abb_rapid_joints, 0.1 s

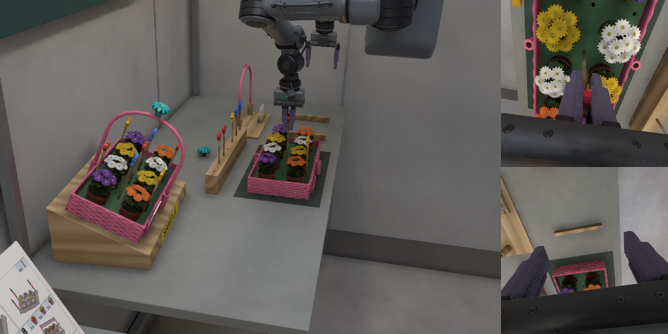R joints 89 104 -102 133 -80 -9 28, 240 -460 282, 0 0 -100, -100 -1 0, 93. L joints 86 -9 -118 97 -65 -6 106, 304 -70 172, -2 3 -100, 100 0 -2, 11. Torso joints 633. Base. Camera 92 1612 834, 18 -88 -43, -98 -21 3
T_ROB_R: MoveAbsJ [88.8,103.7,-101.9,133.0,-80.3,-8.7,28.2], vmax, fine, tool0;
T_ROB_R: g_MoveTo 93.4;
T_ROB_L: MoveAbsJ [86.1,-8.6,-117.8,97.4,-64.6,-5.6,105.6], vmax, fine, tool0;
T_ROB_L: g_MoveTo 11.4;
Set_torso [632.5];
Set_base [0.0,0.0,0.0];

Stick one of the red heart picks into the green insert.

T_ROB_L: MoveAbsJ [85.4,-8.8,-118.4,96.7,-64.1,-6.1,105.1], vmax, fine, tool0;
T_ROB_L: g_MoveTo 0.4;
Set_base [-0.1,-0.1,0.0];
